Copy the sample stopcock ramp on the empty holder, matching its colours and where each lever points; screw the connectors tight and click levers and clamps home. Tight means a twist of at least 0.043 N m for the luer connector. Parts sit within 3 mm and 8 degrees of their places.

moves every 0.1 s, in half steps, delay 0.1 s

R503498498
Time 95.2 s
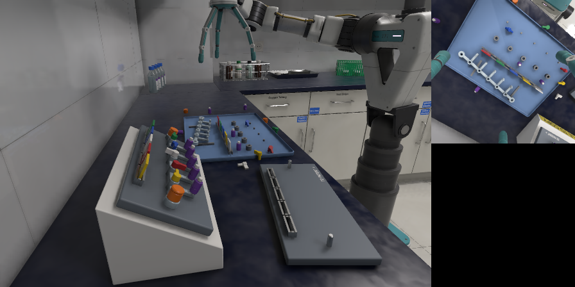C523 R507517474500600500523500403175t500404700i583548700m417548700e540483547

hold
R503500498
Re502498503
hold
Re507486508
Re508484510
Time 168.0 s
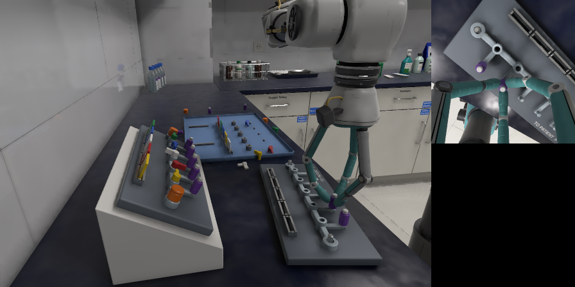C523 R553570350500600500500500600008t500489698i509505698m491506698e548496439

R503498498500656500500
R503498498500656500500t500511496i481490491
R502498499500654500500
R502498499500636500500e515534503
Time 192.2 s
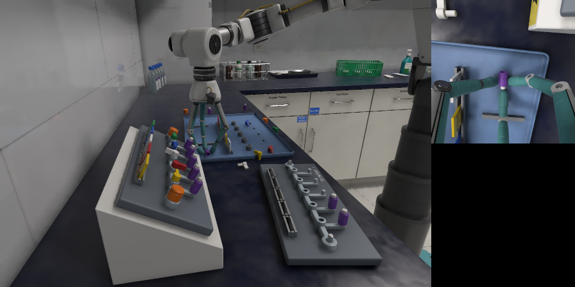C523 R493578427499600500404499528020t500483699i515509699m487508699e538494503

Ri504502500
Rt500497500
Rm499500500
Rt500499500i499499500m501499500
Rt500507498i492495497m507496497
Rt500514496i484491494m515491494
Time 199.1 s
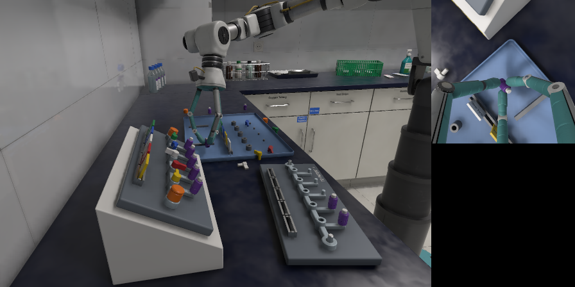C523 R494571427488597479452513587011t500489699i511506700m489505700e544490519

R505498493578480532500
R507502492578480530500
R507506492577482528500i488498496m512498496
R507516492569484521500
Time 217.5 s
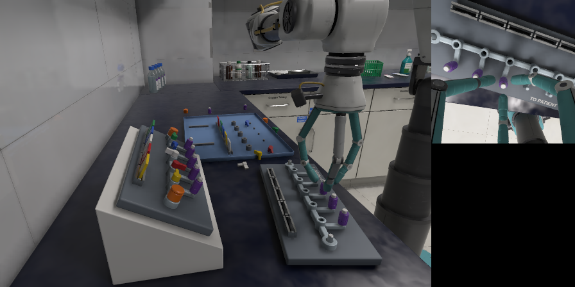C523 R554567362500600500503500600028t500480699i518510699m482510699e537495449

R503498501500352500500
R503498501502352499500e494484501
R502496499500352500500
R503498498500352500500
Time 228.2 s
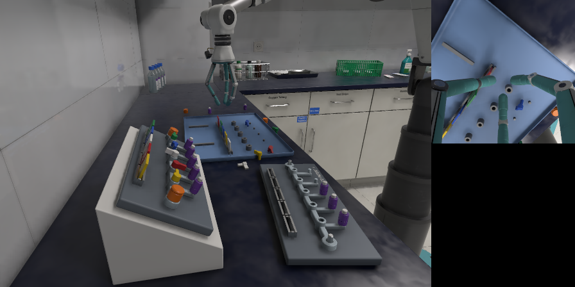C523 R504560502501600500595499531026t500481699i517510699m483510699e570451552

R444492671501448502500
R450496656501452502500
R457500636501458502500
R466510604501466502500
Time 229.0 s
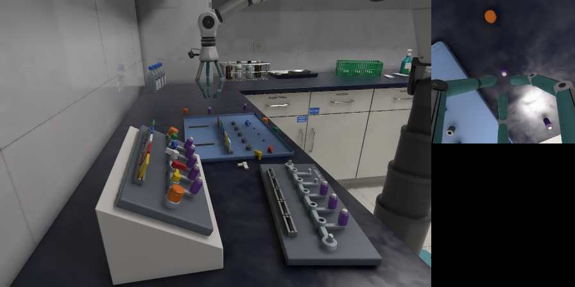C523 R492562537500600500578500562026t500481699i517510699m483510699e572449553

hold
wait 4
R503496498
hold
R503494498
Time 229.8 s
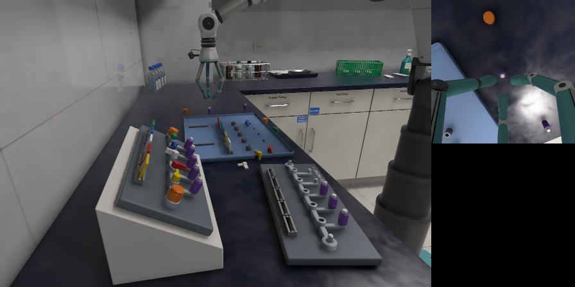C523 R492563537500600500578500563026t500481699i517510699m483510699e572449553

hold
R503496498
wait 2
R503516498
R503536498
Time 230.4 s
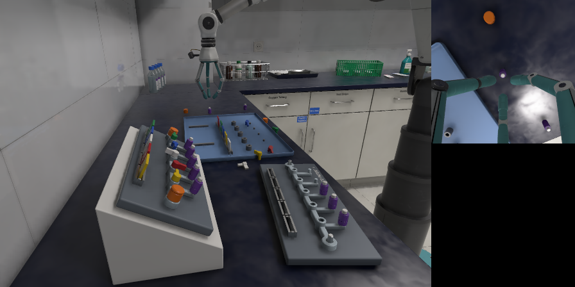C523 R492563537500600500578500563026t500481699i517510699m483510699e572449553

R503556498
R502562499
R502562499
R502556499
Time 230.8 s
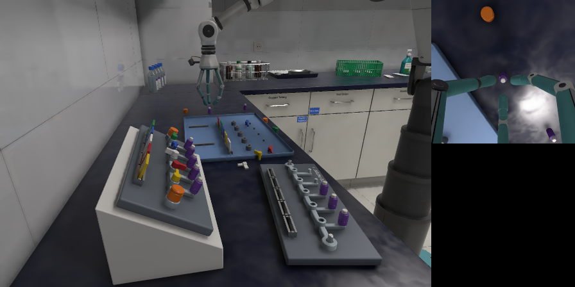C523 R492572537500600500578500563026t500481699i517510699m483510699e570453552

R502538499
hold
hold
hold
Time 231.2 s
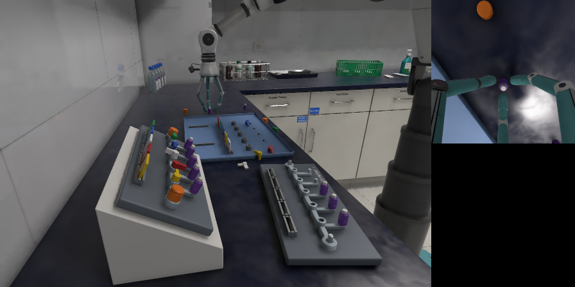C523 R492577537500600500578500563026t500481699i517510699m483510699e568456551

hold
Rt500502500i498499500m502499500
Rt500504500i496497500m504498500
Rt500504500
Rt500504500i496497500m504498500
Rt500504500i497498500m504498500
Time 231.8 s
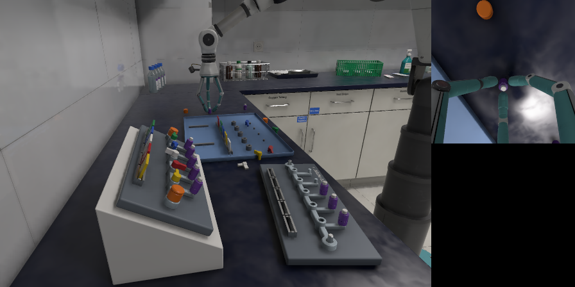C523 R492577537500600500578500563018t500485699i513507699m487508699e568456551

Rt500504499i495497498m505497498
Rt500514495i481489492m518489492
Rt500524489i469482484m530483484
R503494498t500526489i467481483m532482484
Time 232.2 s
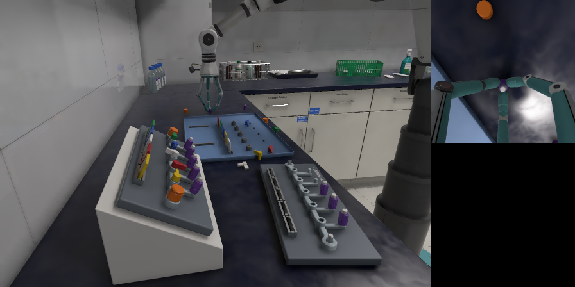C523 R492577537500600500578500563009t500489698i509505698m491505698e568456551

R503480498t500524490i469482483
R503464498t500524490i467481482m532481483
R503452498
R503450498t500523490m531482483
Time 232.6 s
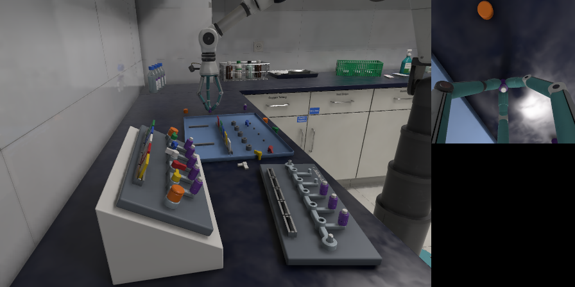C523 R492574536500600500578500563007t500490697i509505698m491505698e569454552

R503464498
Ri468482483m531482484
Rt500524490i467482482m532481483
R502494499
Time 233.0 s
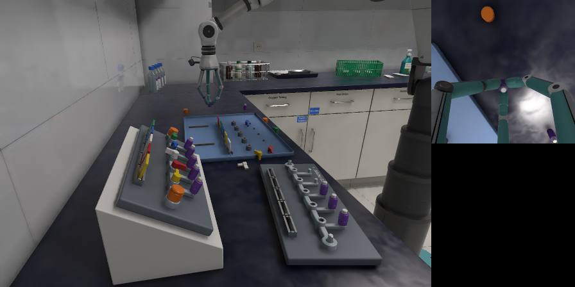C523 R492569536500600500578500563007t500490697i509505698m491505698e570452552

hold
hold
R513496474500484500500
R524494448500466500500
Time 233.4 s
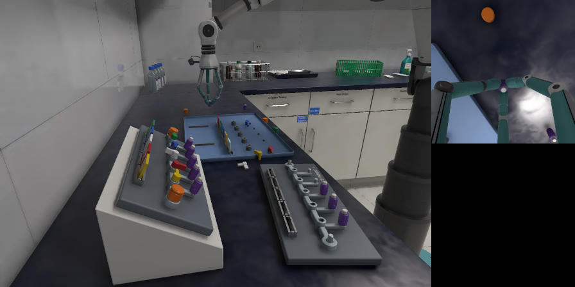C523 R492569536500600500577500564007t500490697i509505698m491505698e570452552

R538492408500440500500e501506502
R549488379500420500500
R557488352500404500500
R563488337500394500500
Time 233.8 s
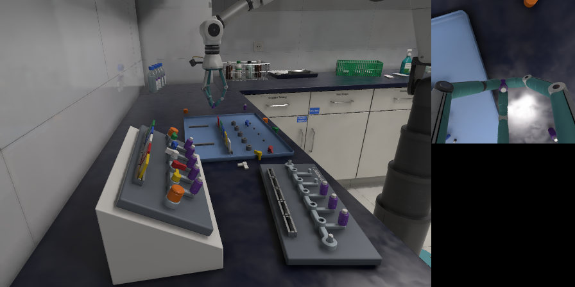C523 R499568520500600500549500587007t500490697i509505698m491505698e571451553

R567488328498390501500
R567486325500386500500
R569486324500386500500
R569486324500386500500t500523491m532482483
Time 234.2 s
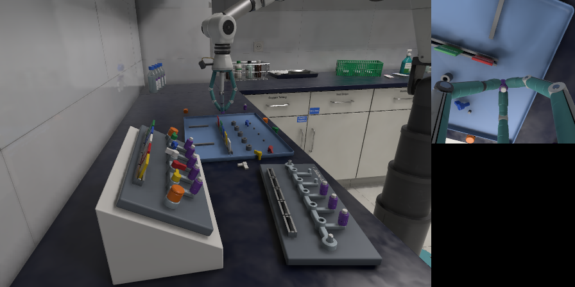C523 R508567493499600500491500600007t500490697i509505698m491505698e567456550

R569486324500386500500
R568486327498386501500
R568486327500386500500
R567486325500386500500e433596421
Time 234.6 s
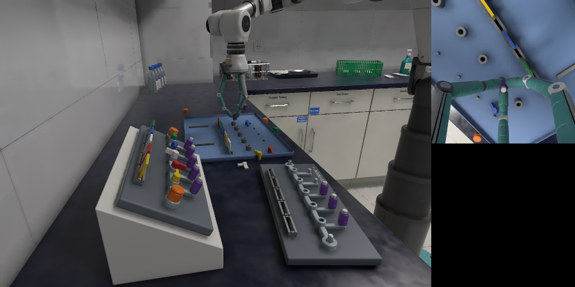C523 R519565467499600499436500577007t500490697i509505698m491506698e559469543

R569488324501386502500
R566486323499386503500
R569486324499386503500
R569486324501386502500
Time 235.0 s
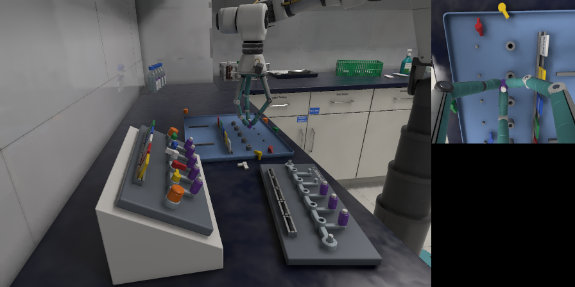C523 R529564439499600499403500526007t500490697i509505698m491506698e548485527

R569488324501386502500
R569486324502386503500
R570486326502386503500
R570486326500386504500t500522491i467483482
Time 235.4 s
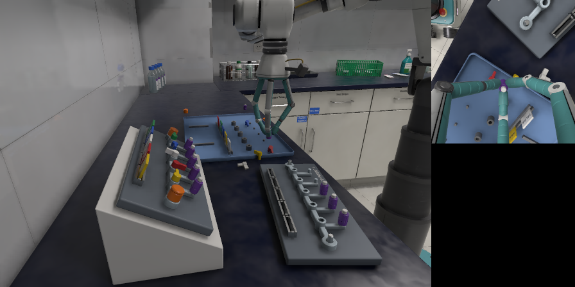C523 R539562412499600499406499466007t500490697i509505698m491506698e538495501

R568488327499386503500
R566490331499388503500
R561494347501398502500
R555502369501412502500i466482482
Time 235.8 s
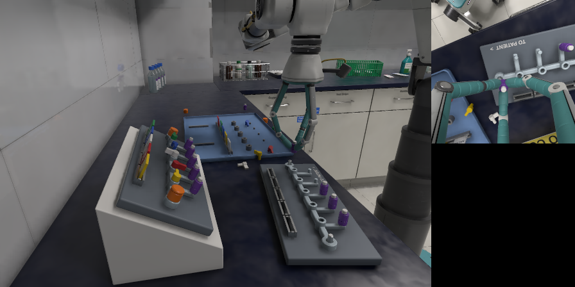C523 R549561386499600498442498419007t500490697i509505698m491505698e535498474

R541518404499436503500
R527532437499458503500
R516530466
R508518486498490501500
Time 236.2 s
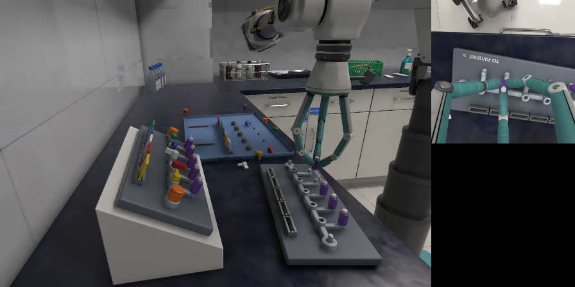C523 R554565374498600499467498405007t500490697i509505698m491505698e536499461

hold
hold
hold
hold
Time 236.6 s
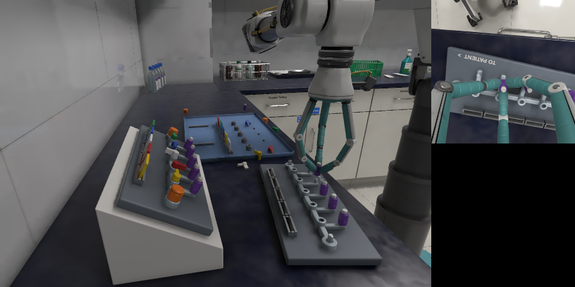C523 R554566373498600498469497405007t500490697i509505698m491505698e536499461

hold
hold
R503498501
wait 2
R500504500502498495500
R499510498501498493500
R497512499501498493500t500521492i466483482m533483483
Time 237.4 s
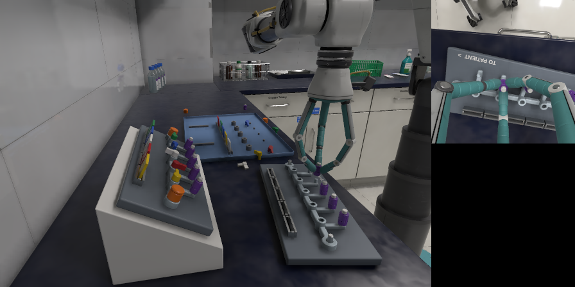C523 R554566373500600498469498405007t500490697i509505698m491505698e536500461

R500512500
R502510499501500497500
R502510499
R503514498
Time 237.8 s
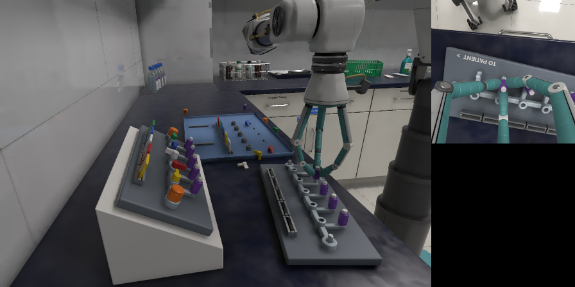C523 R553568373502600498470499405007t500490697i509505698m491506698e537500462

R502516499
hold
R503508501500504500500
R503508501500522500500
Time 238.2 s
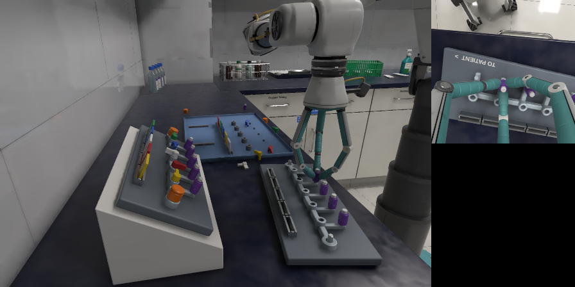C523 R554570373502600498469499405007t500490697i509505698m491506698e537501462

R503508501500548500500
R503508501500586500500i465484481e512528509
R503508501500618500500e517536509
R503508501500642500500
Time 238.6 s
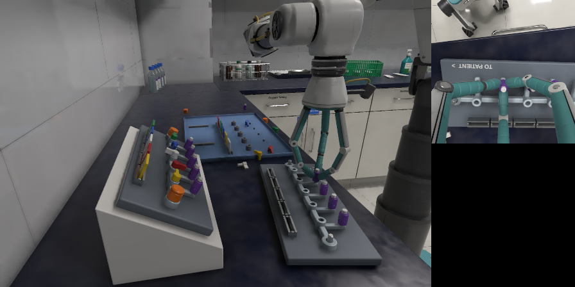C523 R554570373502600497438499421007t500490697i509505698m491505698e538504462

R504508503500652500500
R504508500500656500500t500522491i464483481m534482482
R504508500500656500500e523542501
R504508500500658500500e528546496
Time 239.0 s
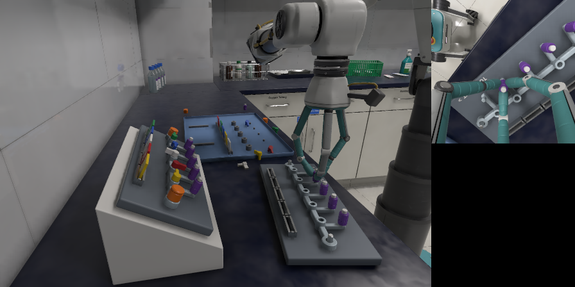C523 R554570373499600496401499490007t500490697i509505698m491505698e541509462

R504508500500658500500e520534496
R504508500500658500500e513522495
R504508500500656500500e502502495
R504508500500656500500t500522491i463483480m535482481e501500493
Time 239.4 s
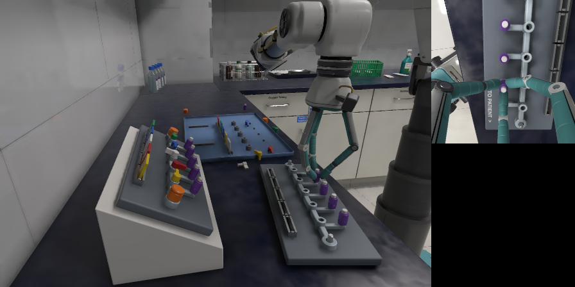C523 R554570373497600498425499566007t500491697i509505698m491506698e543513461

R504508500500658500500e498494492
R504508500500658500500e494488494
R503508501500658500500e496490493
R503508501500656500500e495490496
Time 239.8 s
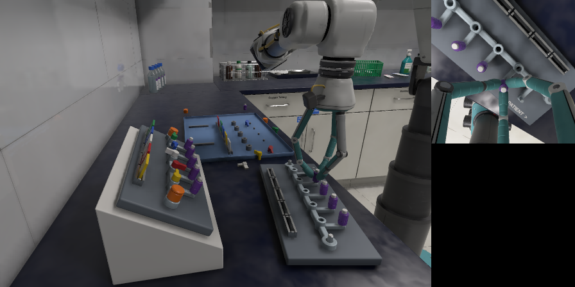C523 R554570373497600500498500600007t500491697i509505698m492506698e542511459

R503508501500656500500t500523491i462482479m535481481e495492496
R502506499500656500500e498496497
R502506499499658498500e497496499
R503506501499658498500e501500502
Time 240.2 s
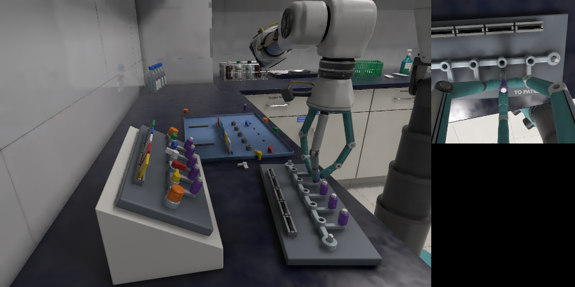C523 R554570373498600502572500569007t500491697i509505698m491506698e542510458

R503506501500658500500
R503506501500658500500e501504506
R503506501500658500500
R503506501500656500500i462483480m535482481e501506511
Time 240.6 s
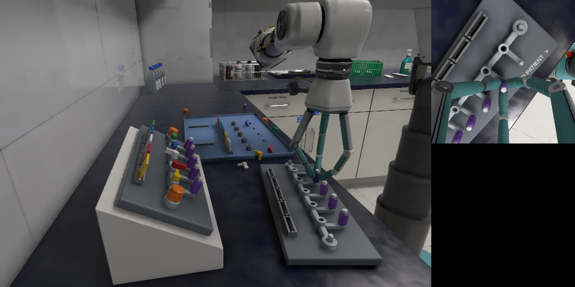C523 R553570373501600502600500493007t500490697i509505698m491505698e542510458

R503506501499656498500e502508512
R503506501500656500500
R503506501500650500500
R503506501500612500500
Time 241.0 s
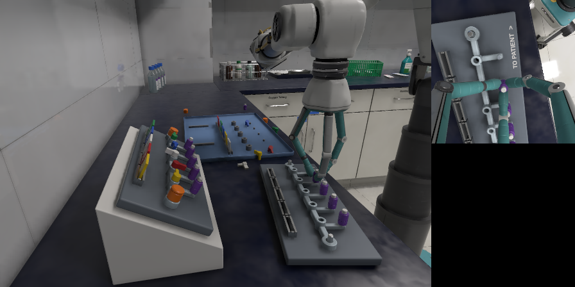C523 R554570373502600501564499423007t500490697i509505698m491506698e543512460

hold
R502506499500530500500
hold
hold
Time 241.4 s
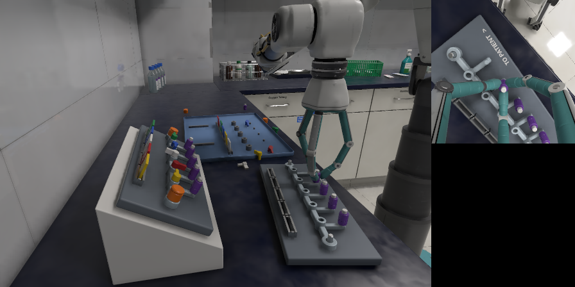C523 R554570373503600500539499408007t500490697i509505698m491505698e544514460

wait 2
Rt500511496i480491491m518491492
Rt500501500i500500501m500500501
Rt500499500i501500500m499500500
Rt500499500i501501500m499501500
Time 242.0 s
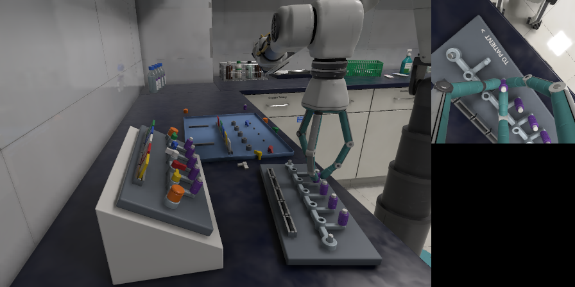C523 R553570373503600500538499408011t500489698i511506699m490506698e544514460

Rt500498499i501501499m499501499
Rt500498500i501501500m498501500
Rt500494501i505503501m495503501
R503498501t500494502i505503501m495503501
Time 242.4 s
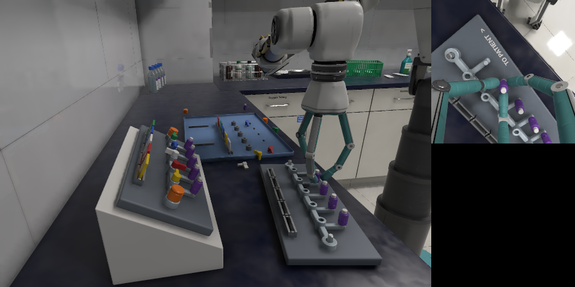C523 R553571373503600500538499408017t500485698i513507699m487508698e544514460

Rm496502501
Rt500498501m497501501
R504490500501498502500i501501500
R506476499500492504500t500499500
R506470499499478507500
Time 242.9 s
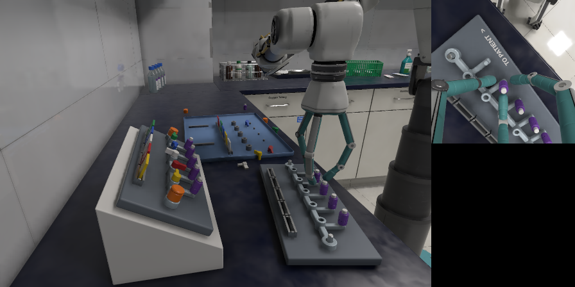C523 R553571373502600500539499408027t500480699i517510699m483510700e544514460

R506476499498458505500
R504486500499430503500
R502494499500398500500
R502496499500374500500
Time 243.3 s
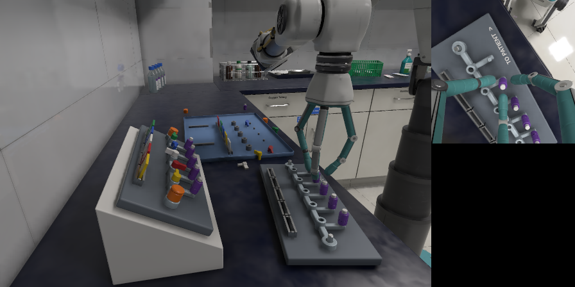C523 R554568373500600500560500420027t500480699i518510699m483510700e542510460

R502498499500360500500
R503498501501354502500
R503498501501352502500
R503498501501350502500
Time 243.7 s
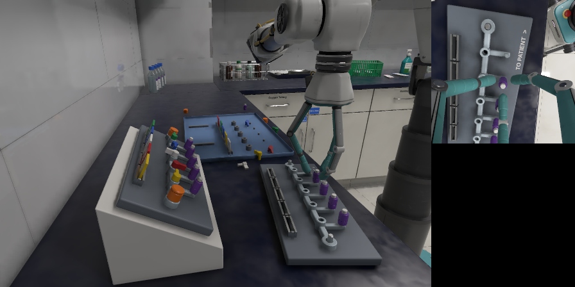C523 R554567373500600500598500480027t500480699i518510699m483510700e539505460

R503498498502350499500
R503498501502350499500
R502498499502350499500
R503498501500350500500
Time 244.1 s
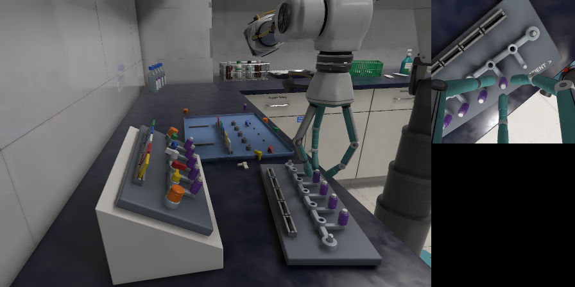C523 R554568373500600500583500556027t500480699i518510699m483510700e537500460

R503498501500350500500
R503498501500350500500
R502498499500350500500
R502498499500350500500
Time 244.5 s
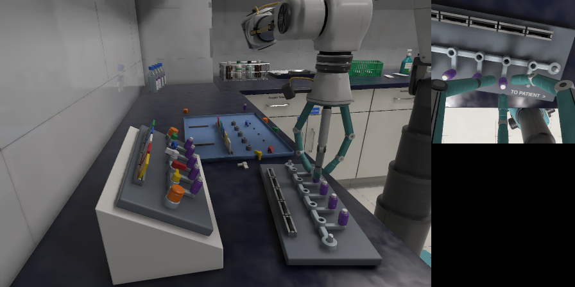C523 R554568373500600500518500598027t500480699i518510699m483510700e535495460

R503498498500350500500
R504498500500350500500
R504496500500350500500
R503498501500350500500
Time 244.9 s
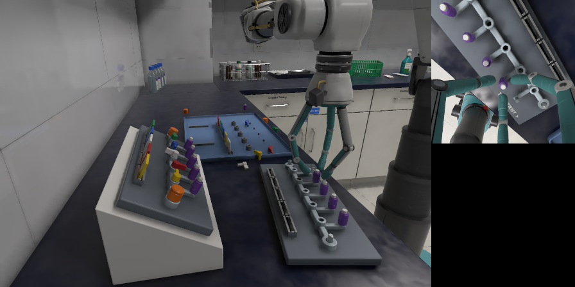C523 R554568373500600500442500581027t500480699i518510699m483510700e533491459

R502496499500350500500
R502498499500350500500
R502498499501350502500
R503498501501350502500
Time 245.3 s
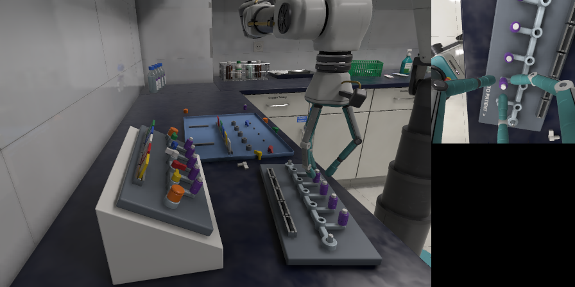C523 R554567373500600500401500515027t500480699i518510699m483510700e532488459

R504498500501350502500
R502502499502362499500
R503512501502384499500
R502514499502416499500
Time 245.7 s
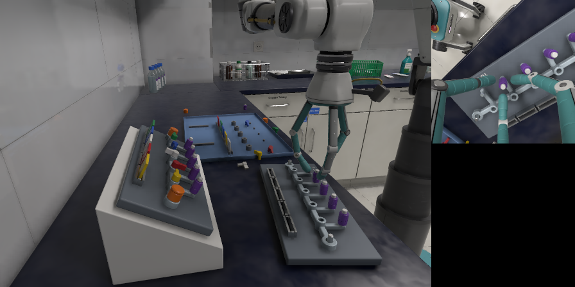C523 R554568373500600500419500442027t500480699i518510699m483510700e532485458

R504510500500450500500
hold
hold
R502498499
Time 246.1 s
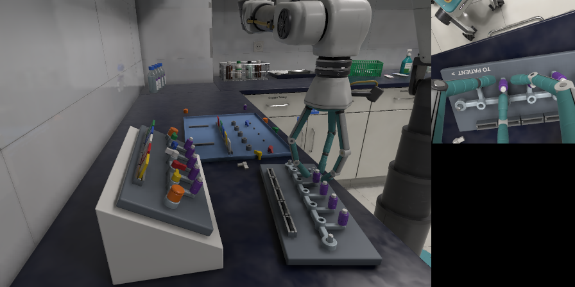C523 R554570373500600500438500421027t500480699i518510699m483510700e532485458

hold
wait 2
Rt500502500i498499500m503499500
Rt500508500i493496500m507496500
Rt500501500i499499500m502499500
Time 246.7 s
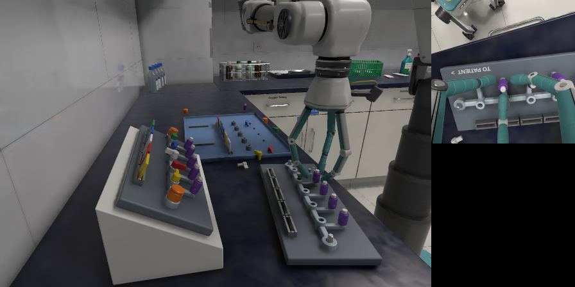C523 R554570373500600500439500421025t500481699i517509699m484509700e532485458

Rt500505499i493496498m507496498
Rt500502500i498499500m502499500
Rt500504500i497498500m504498500
Rt500503501i502501501m498501501
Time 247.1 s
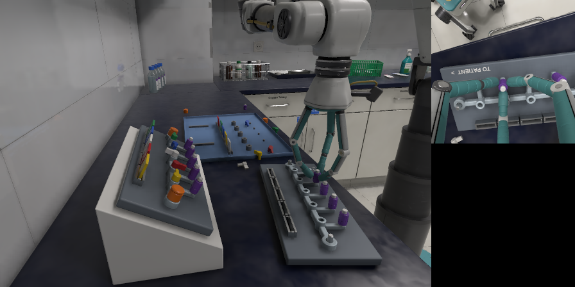C523 R554570373500600500439500421012t500487699i511506699m490506699e532485458

Rt500500501
Rt500505498i493496498m508495497
Rt500511495i484491494m516490493
Rt500516493i479488491m522487490
Rm521488491
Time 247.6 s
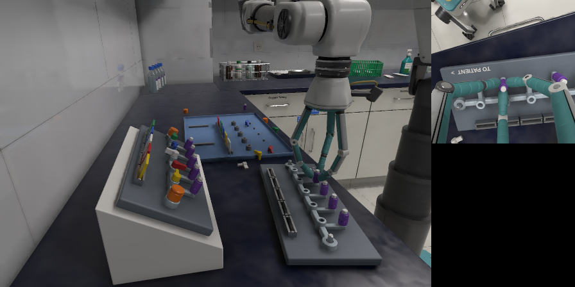C523 R554570373500600500439500421008t500490698i510505699m491505699e532485458

Rt500514495m521489491
hold
R503500501500504500500
R503500501500522500500
R503500501500548500500
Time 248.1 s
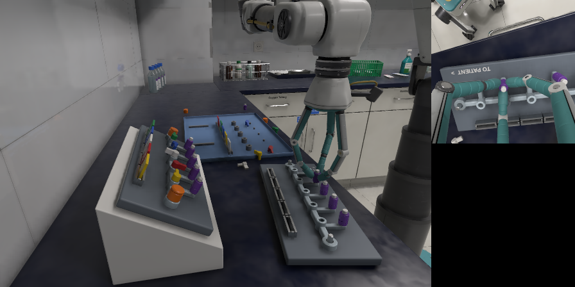C523 R554570373500600500437500423008t500490698i510505699m491505699e532485458

R503500498500586500500
R503500498500620500500
R503500498500642500500
R502498499500652500500
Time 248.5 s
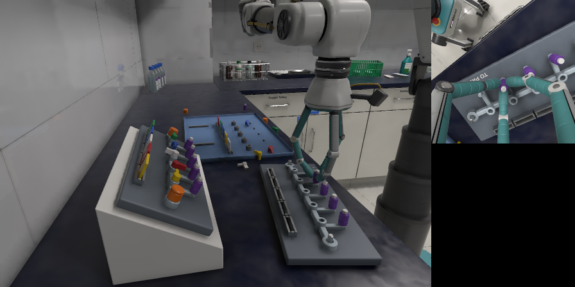C523 R554570373500600500406500466008t500490698i510505699m491506699e532487458

R502498499500654500500
R502498499500656500500
R503500501500656500500i479490491m519488491
R502500499500658500500
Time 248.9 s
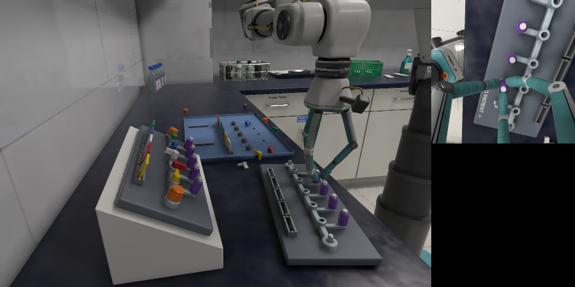C523 R554570373500600500411500545008t500490698i510505699m491505699e533491459

R503500501501658502500
R503498501501658502500
R503498501501656502500
R503498501498656501500
